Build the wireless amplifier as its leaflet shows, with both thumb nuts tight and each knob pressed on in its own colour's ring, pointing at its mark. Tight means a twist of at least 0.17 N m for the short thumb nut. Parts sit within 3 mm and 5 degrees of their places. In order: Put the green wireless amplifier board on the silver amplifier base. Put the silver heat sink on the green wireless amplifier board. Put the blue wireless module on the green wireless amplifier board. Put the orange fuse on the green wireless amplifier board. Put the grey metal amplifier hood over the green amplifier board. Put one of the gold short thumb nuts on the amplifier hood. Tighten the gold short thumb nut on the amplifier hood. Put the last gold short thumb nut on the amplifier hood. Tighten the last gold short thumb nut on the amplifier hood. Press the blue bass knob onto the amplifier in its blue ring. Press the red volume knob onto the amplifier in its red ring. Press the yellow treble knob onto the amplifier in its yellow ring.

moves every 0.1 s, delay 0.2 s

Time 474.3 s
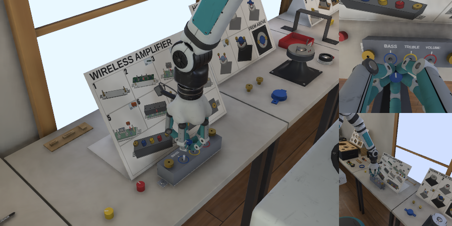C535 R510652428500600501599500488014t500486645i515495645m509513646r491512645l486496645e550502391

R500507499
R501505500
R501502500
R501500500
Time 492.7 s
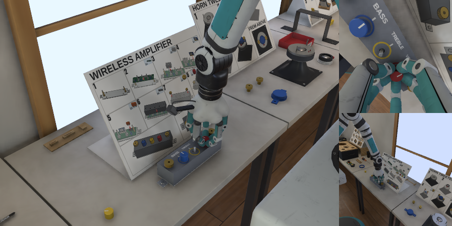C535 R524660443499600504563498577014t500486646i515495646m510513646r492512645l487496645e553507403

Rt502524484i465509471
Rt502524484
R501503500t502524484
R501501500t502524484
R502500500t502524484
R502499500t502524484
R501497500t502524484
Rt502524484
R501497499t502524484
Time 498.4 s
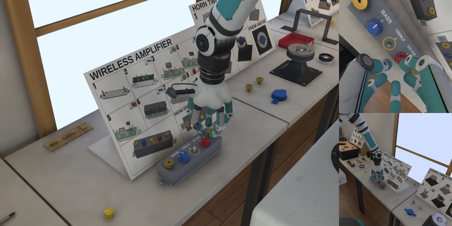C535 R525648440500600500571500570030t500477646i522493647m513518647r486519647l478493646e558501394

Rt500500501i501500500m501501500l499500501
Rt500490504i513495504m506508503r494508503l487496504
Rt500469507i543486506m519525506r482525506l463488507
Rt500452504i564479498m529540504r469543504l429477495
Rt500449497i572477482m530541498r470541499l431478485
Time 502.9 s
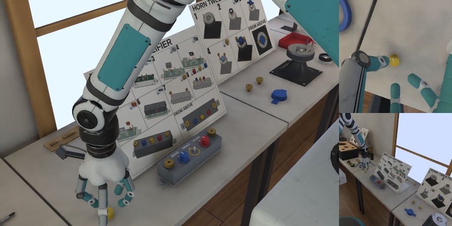C535 R465662391500600500594500535043t500470647i613463629m518524647r482524647l388463630e523516376

R501512500
R501507500
R502504500
hold
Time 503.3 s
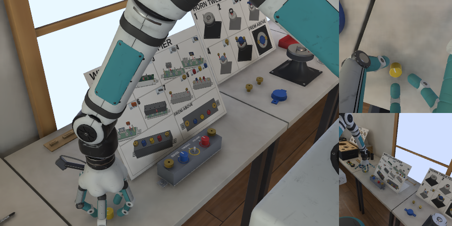C535 R464670391500600500594500535043t500470647i613463629m518524647r482524647l387463629e518521376

hold
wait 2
R501500500t500502500m498498500r502498500
R500501500t500503499i499500501m498498499r502498499l501500501
R500502501t500508497i496501504m495494497r504494497l503501502
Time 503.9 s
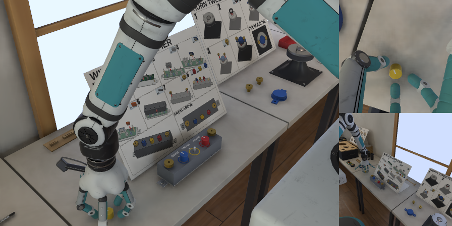C535 R464670391500600500594500535043t500470647i613463629m518524647r482524647l387463629e518522377

R501502501t500502500i501500500m498498500r501498500l500501500
Rt500499501i501500499m500501501r499501501l499500499
Rt500503499i500500499m498498499r502498499l500500501
Rt500500501i501499499m500500501r500500501l499500499
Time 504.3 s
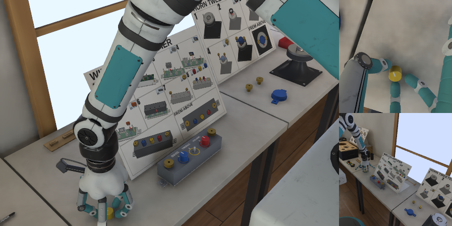C535 R464672391500600500594500535034t500475645i612464630m515520646r485520646l389464630e517523377

Rt500503501i502499498m498497501r502497501
Rt500502501
Rt500504500m497496500r503496500
Rt500505500m497495500r504496500
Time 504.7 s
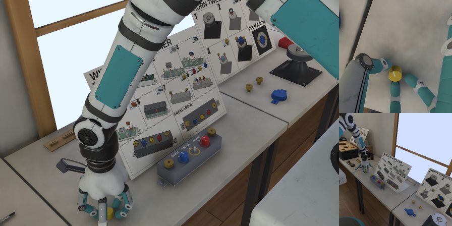C535 R464672391500600500594500535032t500477647i612464630m514520647r486519647l390465632e517523377

Rt500505500m497495499r504496499
Rt500505500m497495500r503496500
Rt500505500m497495500r503495500
Rt500501500m499499500r500499500
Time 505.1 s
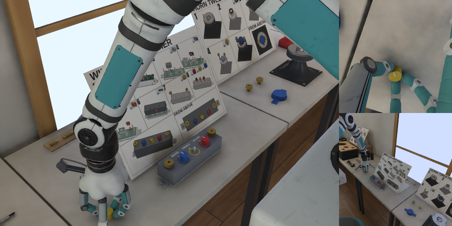C535 R464672391500600500594500535020t500482647i613463629m511515647r489515647l391465633e517523377

Rt500506496i499501501m496495496r503495496l498499498
Rt500512492i496501504m494491493r506492493l501500500
Rt500515491i494502505m492489492r508489492l504501503
Ri494502505r508490493l505501504
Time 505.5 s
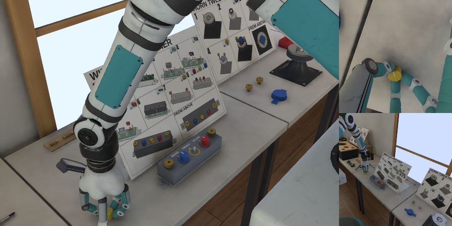C535 R464672391500600500594500535018t500483647i612463630m510514647r490514647l391465633e517523377

R501498500t500516490i494502505m491488491r509488492l504501503
R502496500t500522485i494502505m488483487r513484488
R502493499t500523484i494502505m487482486r513483487l501500501
R502489499i494502504
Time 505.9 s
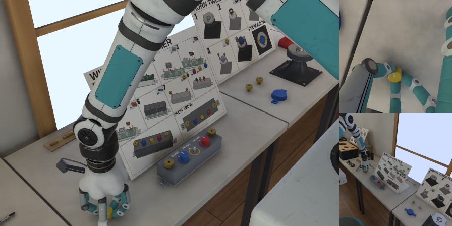C535 R464671391500600500594500535015t500485646i605466636m509513646r490513646l399467639e517523377

R503485498i497501502
R505481498
R507479499i497501502l501500500
R510480501
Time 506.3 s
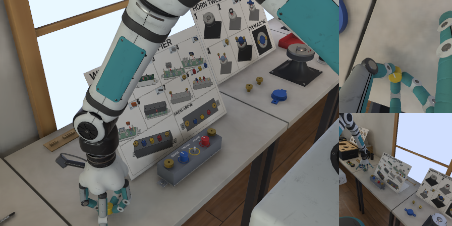C535 R465666390500600500594500535014t500485645i599468640m509512646r491513646l400467640e520520376

R514481502r513483487l502501501
R518482503500501500500l505502503
R522484504500503500500
R523486506500505500500
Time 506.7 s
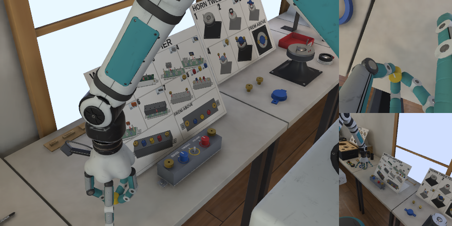C535 R469658391500600500594501535014t500485645i596469642m509512646r491513646l402468640e526513375

R522488509500508500500t500522485r514483487l503501502
R521491511500509499500
R521494514500509499500
R520496517501509500500
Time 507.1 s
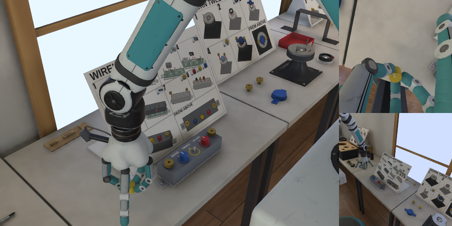C535 R479652394499600500597501526014t500485645i596469642m509512646r491513646l406469643e534507375

R520497518501509500500
R520497518500509500500
R519497519500510500500
R520497519500509500500
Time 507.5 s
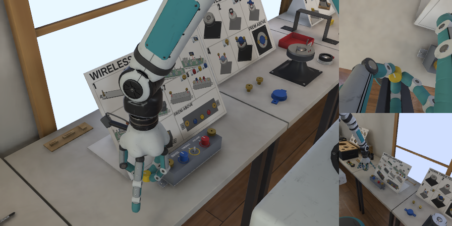C535 R487651402500600500599500512014t500485645i596469642m509512646r491513646l407470644e539504378

R519498519500509500500
R519498518501509500500
R520498518501509500500
R520497518500509500500
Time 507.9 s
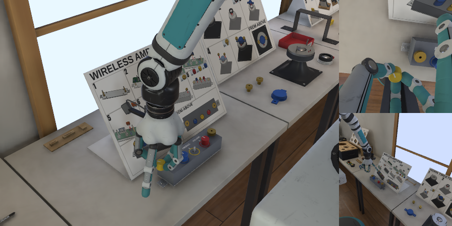C535 R495650410499600500600501498014t500485645i596469642m509512646r491513646l407470644e544502382

R519497518500509500500
R519498518500509499500
R520498519501509499500m486483485l499500499
R519499520501509500500
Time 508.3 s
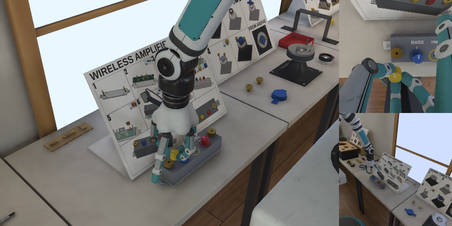C535 R502649417499600500599501485014t500485645i596469642m509512646r491513646l407470644e548501385

R517501520500509500500
R516502521500509500500m486483486r514483486l502501501
R514503521501509500500
R512506518501509500500
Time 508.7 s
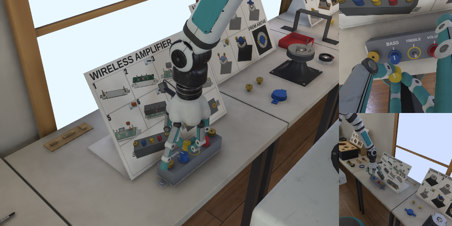C535 R511650427500600501595500470014t500485645i596469642m509512645r491513646l407470643e551501389

R510507515500507500500
R507508511500504500500
R505509506
R503508502
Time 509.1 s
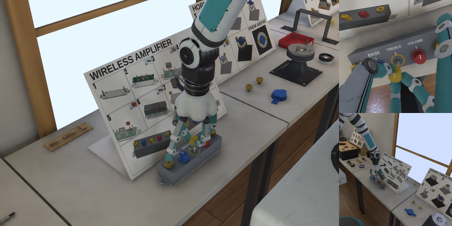C535 R516653435500600501591501459014t500485645i596469642m509512645r491513646l409471645e552503394

R502506500
R501503500
hold
hold
